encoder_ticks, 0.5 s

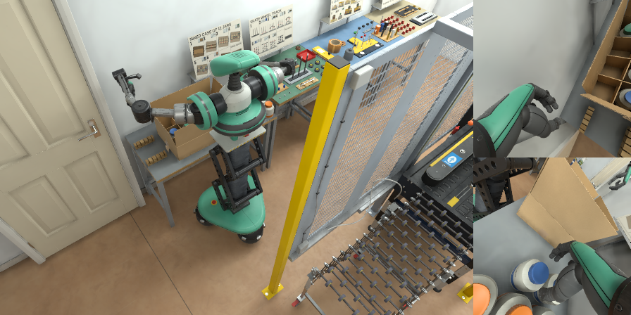R joints 53 71 -78 77 126 -60 -107, 421 -384 163, 13 -1 -99, 0 100 -1, 65, tips 15 7 124, 23 87 126, 6 87 126, -10 40 66, -21 39 60. L joints 88 58 -82 67 94 -74 -22, 560 391 382, -22 13 -97, -84 48 26, 17, tips 15 -31 124, 24 -62 125, 6 -63 125, -10 -40 66, -21 -39 59. Torso joints 383. Base. Camera -1116 808 1765, 51 -37 -78, -58 -81 1
2655,2854,1157,2919,3478,1364,829,65,15,7,124,23,87,126,6,87,126,-10,40,66,-21,39,60,3054,2704,1114,2811,3122,1204,1802,17,15,-31,124,24,-62,125,6,-63,125,-10,-40,66,-21,-39,59,383,0,0,2048

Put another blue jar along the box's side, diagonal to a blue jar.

2639,2832,1157,2893,3480,1375,813,66,15,6,124,23,87,126,6,87,126,-10,41,66,-21,40,59,3054,2704,1114,2810,3123,1204,1802,17,15,-31,124,24,-62,125,7,-63,125,-10,-40,66,-21,-40,59,383,0,0,2048
